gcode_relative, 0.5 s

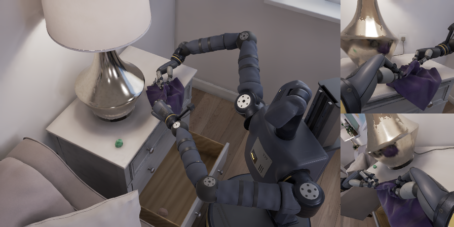R 355 -540 792, 22 84 -50, 97 -25 0, 0, tips 18 43 123, 26 52 126, 5 45 123, -15 60 121, -33 106 101. L 394 -430 790, -24 -76 -61, -66 59 -47, 0, tips 14 -42 126, 25 -48 125, 6 -52 128, -10 -43 56, -22 -42 51. Camera 692 661 2007, -19 -63 -75, -96 28 1

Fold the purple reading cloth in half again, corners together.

T1 G91 G1 X3.7 Y-1.6 Z5.0
